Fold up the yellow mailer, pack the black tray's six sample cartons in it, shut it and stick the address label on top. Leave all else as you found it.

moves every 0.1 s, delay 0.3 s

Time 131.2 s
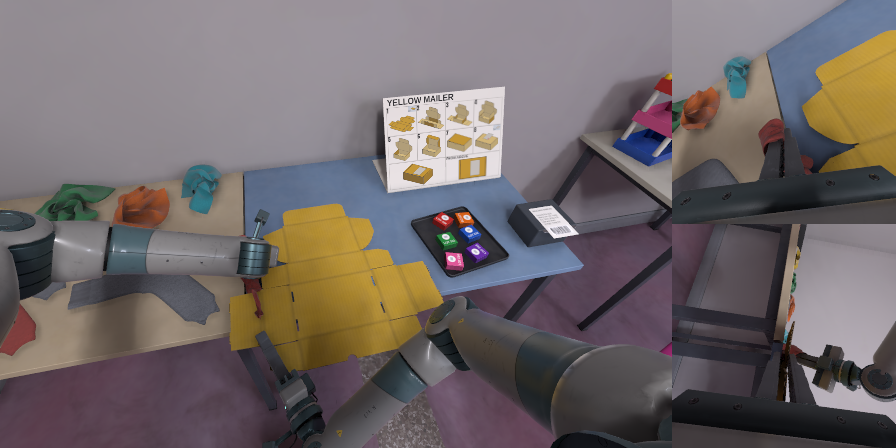C546 R457683332443500582500400499015e557637314 L439673390469569565594534509004e395583313

R489499504499515500500
R490499503500515500500
R493499502500511500500
R496499500500506500500
hold
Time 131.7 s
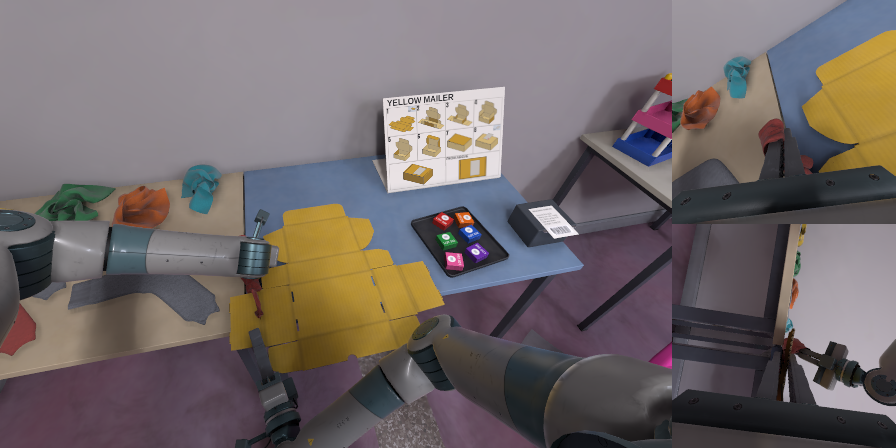C546 R452683335461500592500400500015e546643305 L439673390469569565594534509004e395583313

hold
hold
R501500499500500500485
hold
hold
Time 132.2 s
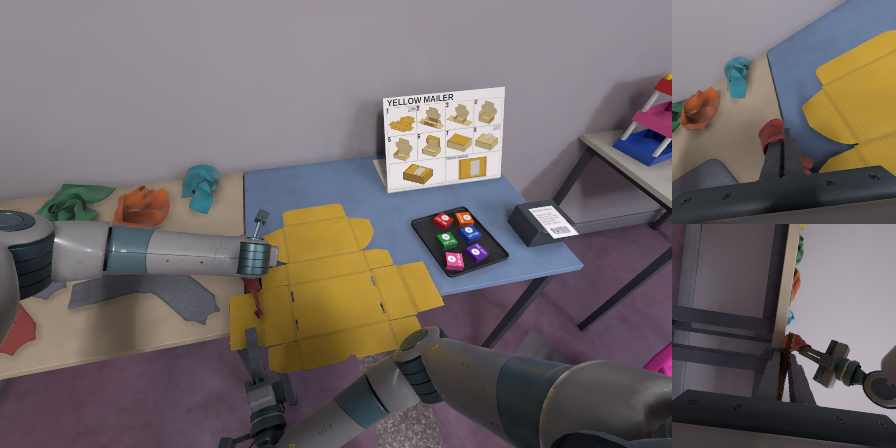C546 R451683335466500594500400500015e542644302 L438673390469569566594534509004e395583313

hold
hold
hold
R501496500496500511500e501500501 L500502512
R501493500494500522500e503501499 L499505526
R502490500492500531500e505503496 L499506535
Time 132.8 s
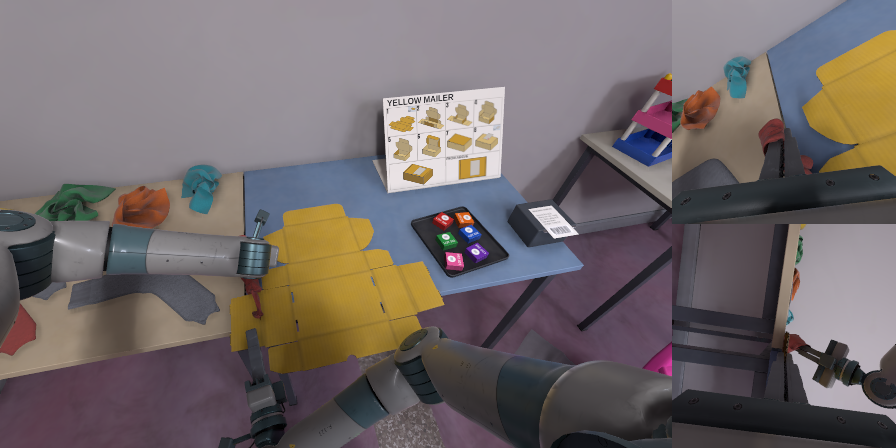C546 R451683335466500594500400499002e542644302 L439673390469569566594534509004e395583313

R503490500492500533500e506504494 L499505537
R504489500492500533500e506505493 L499505536
R504490500492500533500e506505493 L498504534
R505491500492500533500e506505493 L498502525
R506493500492500533500e505505492 L498500516
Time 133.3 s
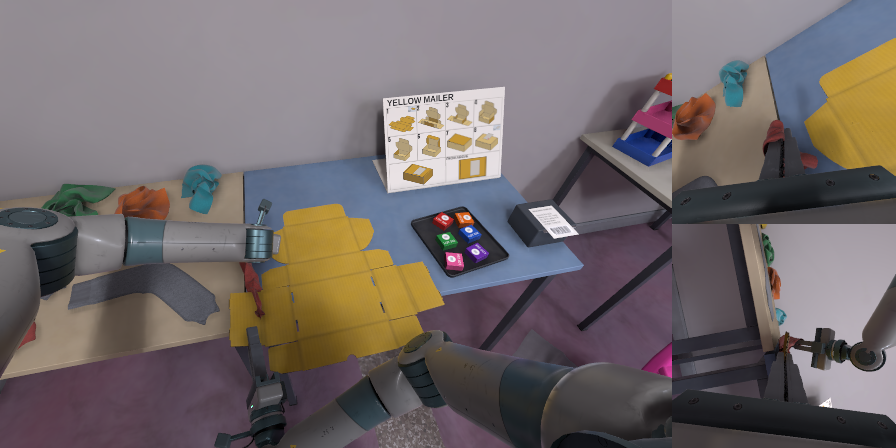C546 R452680335467497594536407509002e544645301 L438675402469569565594534510004e400584315

R507494501492500533500e506505492 L498499509
R507495501492500533500e506506492 L498498506
R508495501492500533500e505506491 L498498506
R508496500492500533500e504505491 L498498506
R508497500492500533500e504505491 L498498506
